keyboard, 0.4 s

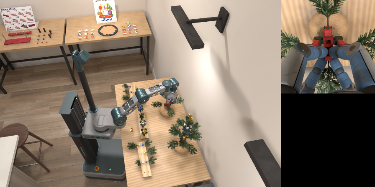R 261 1498 1125, 0 100 0, 59 0 81, 13, tips 0 -14 157, 15 0 157, 0 18 157, -17 0 158. Base. Camera 1665, -1 77 63, 100 1 0

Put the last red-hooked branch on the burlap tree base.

> d1 r2 z10 thumb 0 -9 2 index 10 -2 3 middle 2 15 5 ring -15 -2 5
